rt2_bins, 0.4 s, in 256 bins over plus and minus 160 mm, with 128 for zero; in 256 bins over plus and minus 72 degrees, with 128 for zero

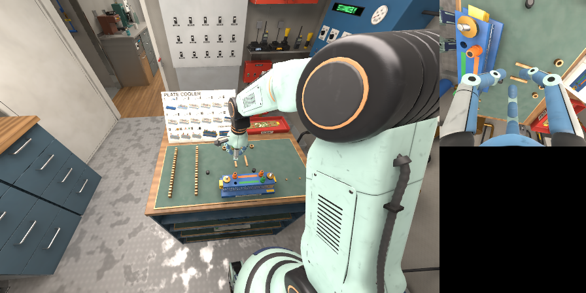R 459 98 148, -1 0 -100, 98 -18 -1, 28, tips 0 -22 146, 19 11 146, -19 11 146. Base. Head -5 49. Camera 46 204 680, 66 -5 -75, -8 -100 0

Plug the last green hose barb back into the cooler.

0 197 119 128 128 127 139 205 128 128 128 128 128 128 128 128 128 128 128 128 128 128
